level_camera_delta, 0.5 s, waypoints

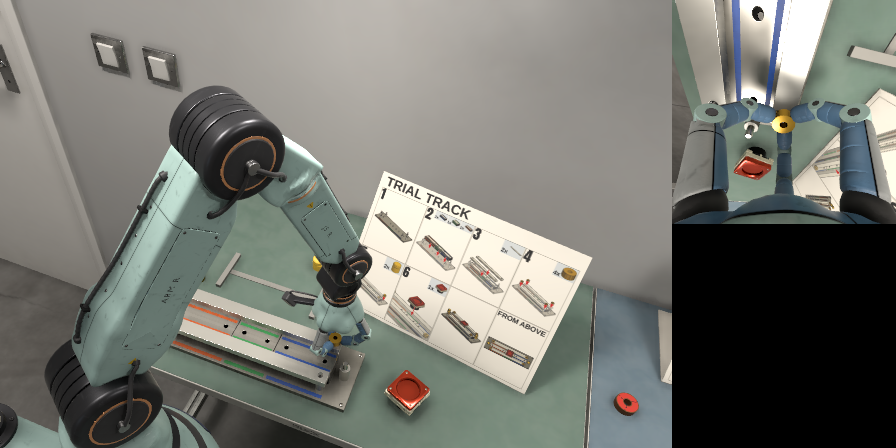R 55 952 612, 1 100 0, 63 0 78, 20, tips 0 -19 132, 15 8 132, -15 9 132. Base. Camera 1011, 4 71 70, 100 -6 0

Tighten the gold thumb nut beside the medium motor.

R500500500500590500485t500503499i494498497m504496497
